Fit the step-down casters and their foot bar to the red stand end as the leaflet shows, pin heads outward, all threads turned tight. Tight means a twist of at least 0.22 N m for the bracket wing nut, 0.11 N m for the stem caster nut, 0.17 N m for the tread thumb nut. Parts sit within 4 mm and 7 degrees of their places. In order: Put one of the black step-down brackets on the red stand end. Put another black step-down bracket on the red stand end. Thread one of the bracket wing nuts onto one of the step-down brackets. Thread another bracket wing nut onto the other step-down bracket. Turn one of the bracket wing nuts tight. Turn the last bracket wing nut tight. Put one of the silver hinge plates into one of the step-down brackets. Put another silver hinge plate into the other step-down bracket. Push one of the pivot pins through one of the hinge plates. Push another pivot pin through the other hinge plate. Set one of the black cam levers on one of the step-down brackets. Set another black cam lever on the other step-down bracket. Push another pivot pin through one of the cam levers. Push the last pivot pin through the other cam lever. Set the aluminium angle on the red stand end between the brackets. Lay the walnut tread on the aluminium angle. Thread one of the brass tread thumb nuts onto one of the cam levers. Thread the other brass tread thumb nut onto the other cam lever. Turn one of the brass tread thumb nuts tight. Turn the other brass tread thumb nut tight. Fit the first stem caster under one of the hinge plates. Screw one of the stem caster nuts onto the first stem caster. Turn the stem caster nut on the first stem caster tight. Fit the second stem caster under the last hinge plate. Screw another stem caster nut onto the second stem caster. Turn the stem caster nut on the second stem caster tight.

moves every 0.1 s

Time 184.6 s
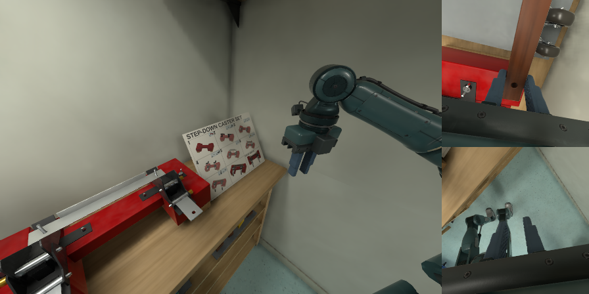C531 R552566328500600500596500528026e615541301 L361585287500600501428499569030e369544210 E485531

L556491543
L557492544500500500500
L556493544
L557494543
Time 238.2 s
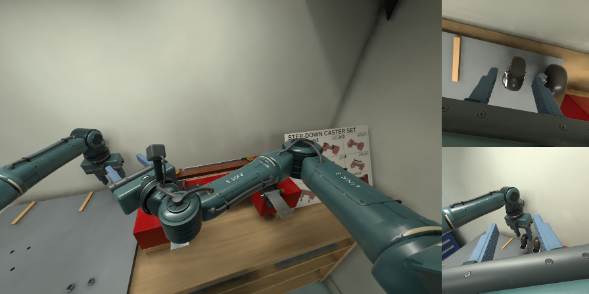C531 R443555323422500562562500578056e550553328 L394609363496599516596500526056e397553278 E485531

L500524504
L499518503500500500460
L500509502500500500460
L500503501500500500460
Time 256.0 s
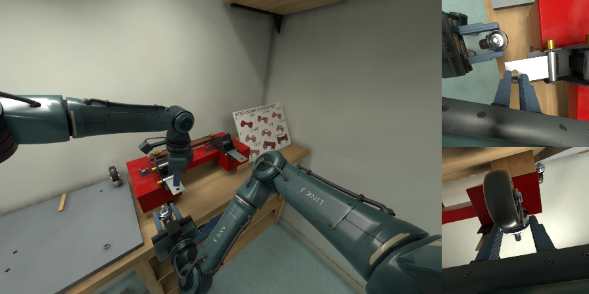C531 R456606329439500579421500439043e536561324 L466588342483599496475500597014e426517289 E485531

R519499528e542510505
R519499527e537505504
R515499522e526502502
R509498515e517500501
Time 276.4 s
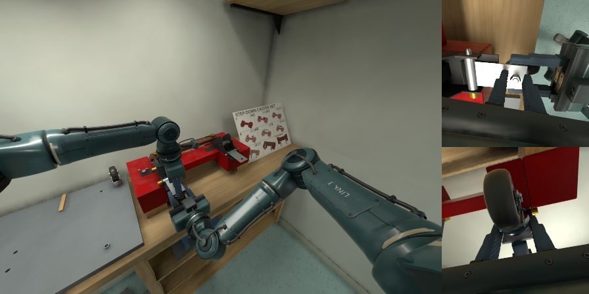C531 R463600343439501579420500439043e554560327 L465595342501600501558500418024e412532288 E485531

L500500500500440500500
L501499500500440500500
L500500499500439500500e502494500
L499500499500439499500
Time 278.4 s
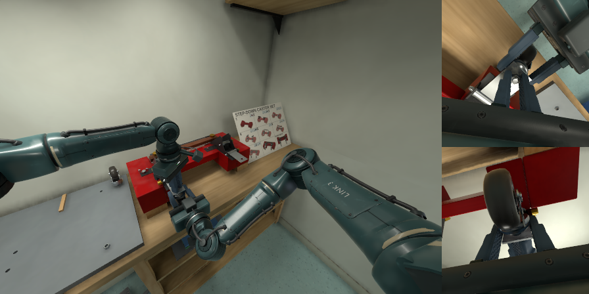C531 R463600343439501580420500439043e554560327 L465595342501600500457501410014e411535288 E485531

L500500500501560500500
L500500500501560500500e500500500
L500500500501560500500
L500500500501560500500
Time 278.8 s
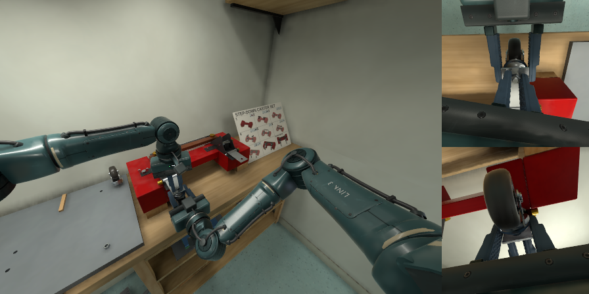C531 R463600343440501580420500440043e554560327 L465595342501600500404501474014e411536288 E485531

L500500500501554500500
L500500500501547500500e499502500
L500500500500539500500
L500500500500532501500
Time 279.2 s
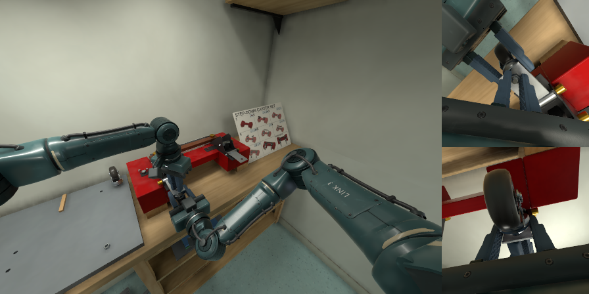C531 R463600343440501580420500440043e554560327 L465595342502600501408501540014e411538288 E485531

L500501500500519501500
R500500500500500500500 L500500500500499500500
hold
hold
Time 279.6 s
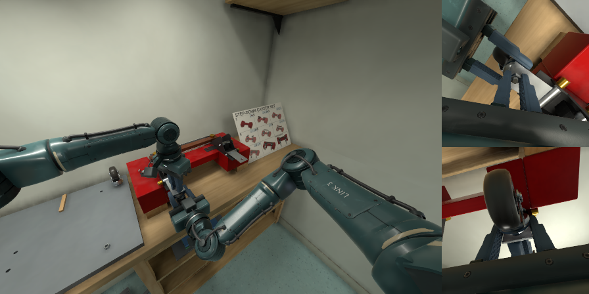C531 R463600343440501580420500440043e554560327 L465595342501600500413501549014e411538288 E485531

hold
hold
R500500500500500500513 L500500500500500500514
hold
hold
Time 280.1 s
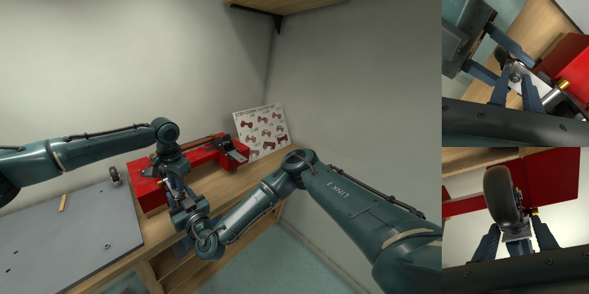C531 R463600343440501580420500440055e554560327 L465595342501600500412501548026e411538288 E485531

hold
hold
L500495500
L500488500
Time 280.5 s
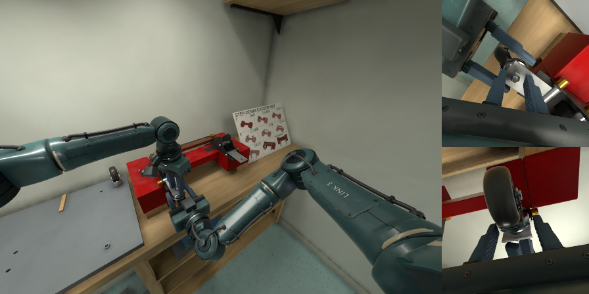C531 R463600343440501580420500440056e554560327 L465594342501600500412501548028e411538288 E485531

L500488500
hold
hold
hold
hold
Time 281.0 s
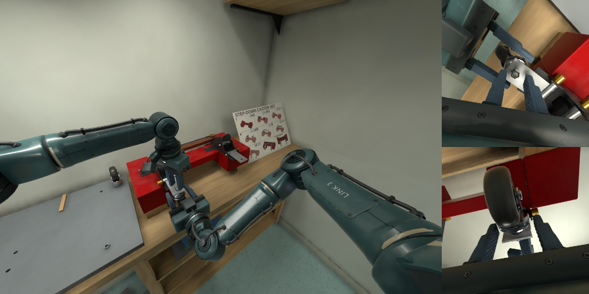C531 R463600343440501580420500440056e554560327 L465592342501600500412501548028e411537288 E485531

R506500492 L500491500
R512500483 L499482500
R517500477 L492478499500497500500
R516498477499499501500 L482482498501492500500
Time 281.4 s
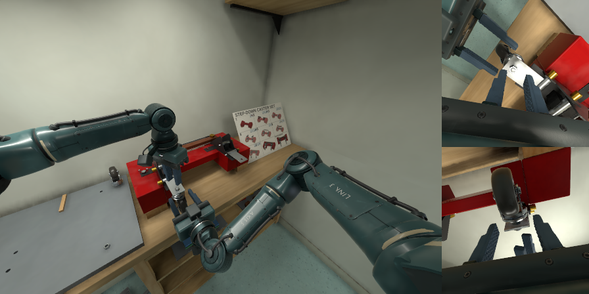C531 R468600336440501580420500440056e556562327 L463585342501600500411501546028e410534287 E485531

R512494480495496504500 L469488498501480500500e479492487
R506488485489491509500 L461494497501467499528e474492483
R499484489480485516500 L459498497502456499500
R494482492473479521500e541478498 L460500496502450500500
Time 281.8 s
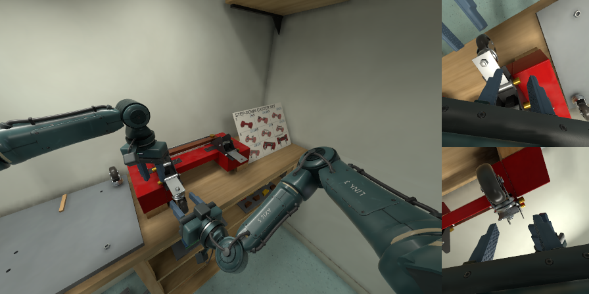C531 R470595330427506569433474431056e565559327 L447583340501600503400502497045e400532281 E485531

R491481493468475525500e547481494 L461501497502448500500
R490479494465474527500e545491489 L461502497502447499500
R490480497459477525500e538500487 L462504497502447498500
R490481499455480521500e529505488 L462504497503447498500
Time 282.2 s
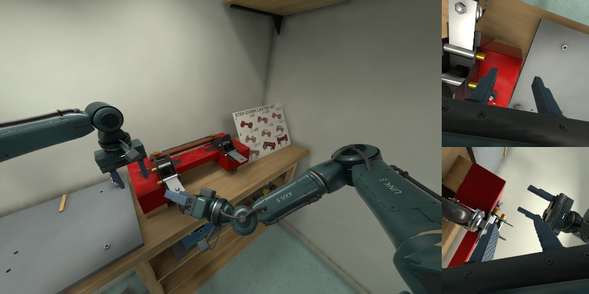C531 R465587328407505537474421445056e583554323 L431584339500600506429504429056e391531273 E485531

R490482499452482517500e522514488 L461505497503447498500
R490481500451484516500e516524488 L461504497503447498500
R490482502450491515500 L461504497502447498500
R491483505449498514500 L462504497503447497500e487501483
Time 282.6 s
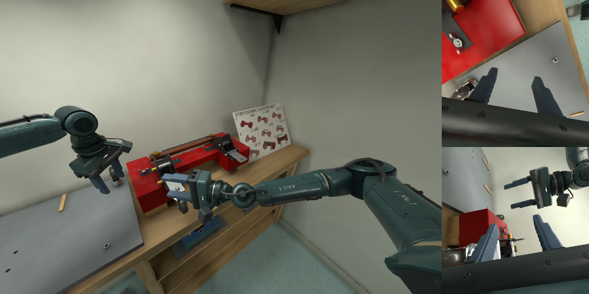C531 R461579329402502518499400509056e589562319 L415585337497600509498509400056e385532265 E485531

R490481506448504514500 L461505497504447497500e488501484
R490481507449509514500 L461505496504447497500e488501482
R490481508450513517500 L461505496504447496500e489503483
R492482510453516519500 L462504497504447496500e491503486
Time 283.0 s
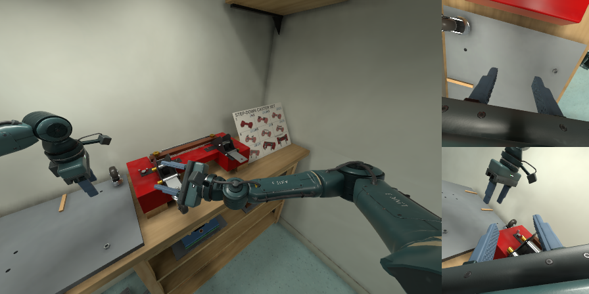C531 R457571332405499532525434571056e585565320 L399587336495599512568512427056e380533258 E485531

R493484510458519521500 L461505497504447496500e492504487
R494485510463520520500 L462505497505447496500e493503488
R494486508468518518500 L461506497505447495500e494503489
R495485507475515514500 L461505497505448495500
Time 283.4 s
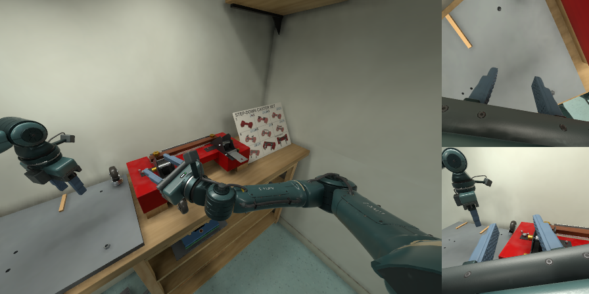C531 R454565336418498557556486581056e574575320 L383589335493599513600508494056e377534253 E485531

R495487506483510510500 L462504497505450495500
R496488504491506506500 L462504496505454496500
R498493503496503502500 L463504496504464497500
R499497501 L465503497503475498500
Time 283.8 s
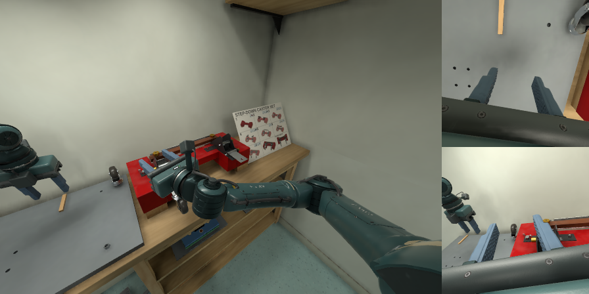C531 R453561337423501563563501577056e567577320 L367591333490599514586501552056e375536250 E485531

L473502498502486499500e499500499
L482502499e500498500
L491501499500499500500
hold
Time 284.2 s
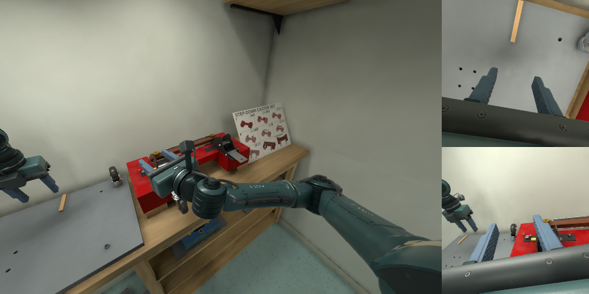C531 R453561337423501563563500577056e567577320 L360592332490598514581499559056e375537249 E485531

L500499500
hold
hold
B505496500
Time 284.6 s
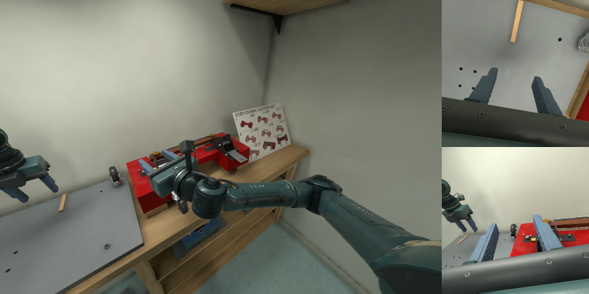C531 R453561337423500563563500577056e567577320 L360592332490598515581500559056e375536249 E485531

B513490500
B523482500
B532476501
B539471501
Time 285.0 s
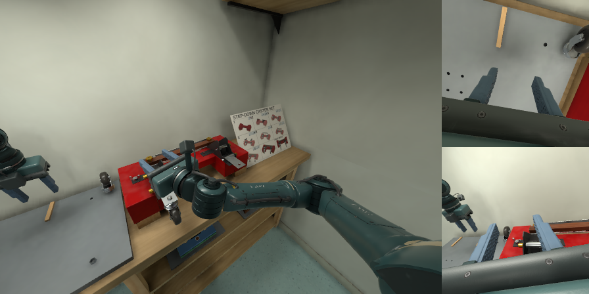C531 R453561337423500563563500577056e566577318 L360591332490598515581500558056e374536247 E485531

B543467501
B545465501
B545465501
B543467501
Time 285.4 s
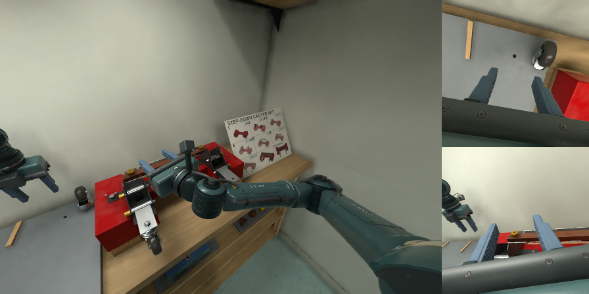C531 R453561337423500563563500577056e565577318 L360591332490598514581500558056e374536246 E485531

B538470500
B531476500
B523482500
B514489501
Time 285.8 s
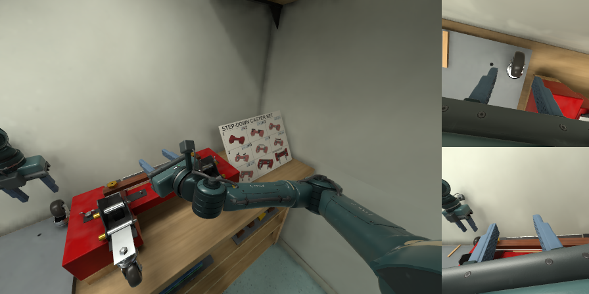C532 R453561337423501563563500577056e566577319 L360592332490598514581500559056e375536248 E485531

hold
hold
hold
hold
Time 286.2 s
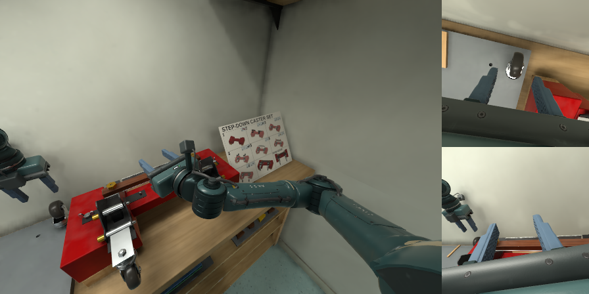C531 R453561337423500563563500577056e567577321 L360592332490598514581500559056e375536249 E485531

hold
hold
hold
L500507500
L500514499
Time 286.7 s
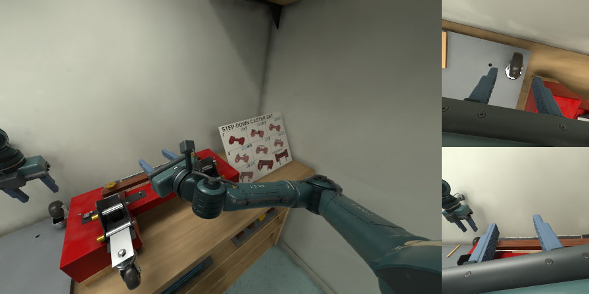C531 R453561337423500563563500577056e567577321 L360592332490598515581500558056e375537249 E485531

L500519499
L499520499
L500517499
L500512499
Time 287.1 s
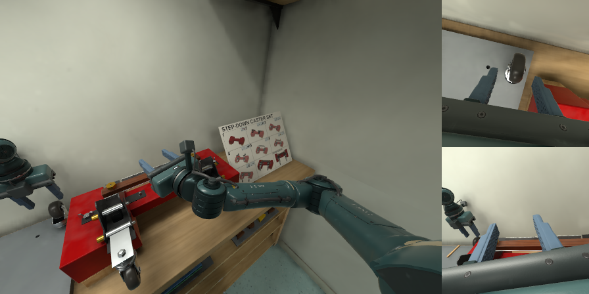C531 R453561337423500563563500577056e567577320 L360600332490598514581500559056e375540249 E485531

L500506499
hold
L500500500
hold
L500501501
